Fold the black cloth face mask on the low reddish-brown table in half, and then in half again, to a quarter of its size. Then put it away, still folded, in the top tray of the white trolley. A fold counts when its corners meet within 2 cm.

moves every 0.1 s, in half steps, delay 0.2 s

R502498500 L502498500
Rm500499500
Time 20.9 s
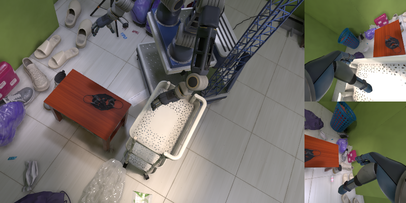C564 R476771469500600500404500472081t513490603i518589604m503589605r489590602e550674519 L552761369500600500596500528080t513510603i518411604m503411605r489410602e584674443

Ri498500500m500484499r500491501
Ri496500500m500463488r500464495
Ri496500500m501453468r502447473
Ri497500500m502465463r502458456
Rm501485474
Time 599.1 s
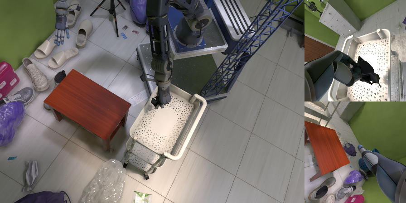C564 R421801482501599489492490401027t547587562i522622580m504631584r486619586e481725554 L550771373498600505464494593000t515468590i516456592m506462552r492464547e531657441

hold
hold
L500498500
L500498500500502500500
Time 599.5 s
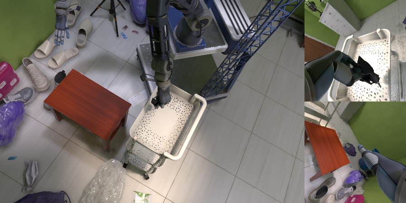C564 R421801482501599489492490401027t547587562i522622580m504631584r486619585e481725554 L550771373498600505463494593000t515468590i516456592m506462552r492464547e531657441

L500498500
hold
hold
hold
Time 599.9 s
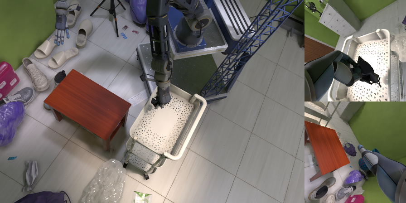C564 R421801482501599489492490401027t547587562i522622580m504631584r486619585e481725554 L549771373498600505464494593000t515468590i516456592m506462552r492464547e531657441

hold
hold
hold
hold
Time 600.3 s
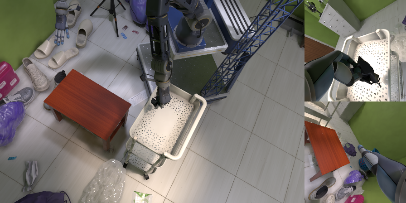C564 R421801482501599489492490401027t547587562i522622580m504631584r486619585e481725554 L549771373498600505464494593000t515468590i516456592m506462552r492464547e531657441

hold
hold
hold
Rr500499500
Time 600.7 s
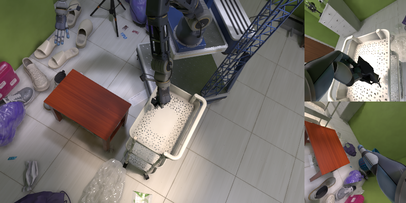C564 R421801482501599489492490401027t547587562i522622580m504631584r486619585e481725554 L549771373498600505464494593000t515468590i516456592m506462552r492464547e531657441

Rr499502497
hold
hold
L503506497
